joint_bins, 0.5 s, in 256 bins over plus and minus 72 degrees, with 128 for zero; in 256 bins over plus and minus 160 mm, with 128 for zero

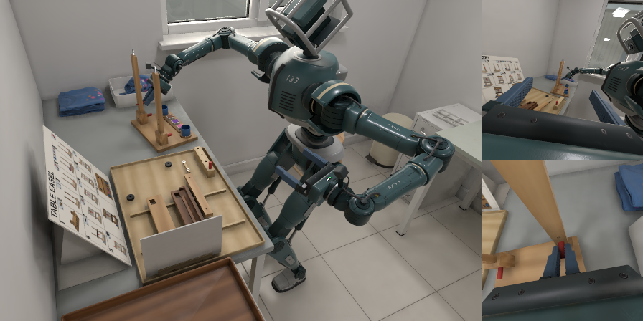R joints 83 83 -94 103 -104 35 -165, 532 -420 116, 69 15 -71, 20 -98 0, 10. L joints 88 115 -99 108 8 78 -103, 302 380 303, 34 -93 14, -94 -35 0, 110. Torso joints 353. Base. Camera 781 984 876, -37 -70 -61, -90 42 6

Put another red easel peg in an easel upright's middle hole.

128 128 128 127 129 128 127 56 128 128 128 128 128 128 128 255 128 128 128 128
